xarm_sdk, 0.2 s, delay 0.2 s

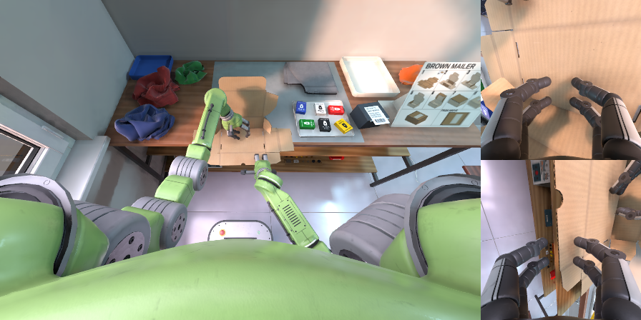R 423 -91 4, 64 1 -77, 77 1 64, 40, tips 18 -28 146, 18 28 146, -18 28 147, -18 -28 147. L 583 -8 27, 1 -42 -91, -1 91 -42, 30, tips 18 23 147, 18 -23 147, -18 -23 147, -18 23 146. Base. Head 0 64. Camera 94 0 726, 44 0 -90, 0 -100 0
right.set_servo_cartesian([422.9, -91.0, 4.2, 140.0, -0.1, 90.6])
right.set_gripper_position(269)
right.move_thumb(18.2, -27.8, 146.4)
right.move_index(18.4, 28.2, 146.2)
right.move_middle(-18.4, 28.1, 146.6)
right.move_ring(-18.4, -28.3, 146.5)
left.set_servo_cartesian([583.4, -8.3, 27.1, -155.3, 0.1, -179.3])
left.set_gripper_position(205)
left.move_thumb(18.3, 23.3, 146.7)
left.move_index(18.4, -23.1, 146.6)
left.move_middle(-18.4, -22.9, 146.6)
left.move_ring(-18.4, 23.0, 146.3)
base.move(0.0, 0.0, 0.0)
head.move(0.1, 64.0)

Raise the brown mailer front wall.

right.set_servo_cartesian([435.3, -91.3, 5.2, 140.0, -0.2, 90.6])
right.set_gripper_position(268)
right.move_thumb(18.2, -27.6, 146.4)
right.move_index(18.4, 28.3, 146.1)
right.move_middle(-18.4, 28.2, 146.6)
right.move_ring(-18.4, -28.4, 146.5)
left.set_servo_cartesian([583.3, -8.6, 23.4, -155.2, 0.1, -179.3])
left.set_gripper_position(216)
left.move_thumb(18.2, 24.8, 147.4)
left.move_index(18.4, -23.2, 146.6)
left.move_middle(-18.4, -23.2, 146.6)
left.move_ring(-18.4, 23.4, 147.2)
base.move(-0.2, 0.0, 0.0)
